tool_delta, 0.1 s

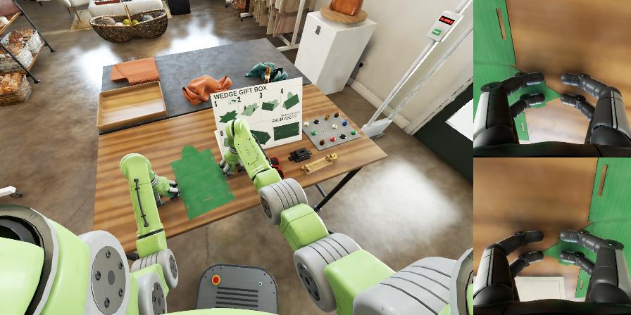R -12 746 452, -7 100 -7, -90 -9 -43, 22, tips 18 -19 131, 18 19 130, -18 19 130, -18 -22 131. L -290 746 317, 10 100 1, -89 9 -44, 22, tips 18 19 130, 18 -19 130, -18 -19 130, -18 22 131. Base. Camera 746, 0 82 58, 100 0 0

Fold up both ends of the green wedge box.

R501503495495501500499t500500499i500500500m500500500r500501501 L500497494505500501501t500500499i500500500m500500500r500499502 B500500500
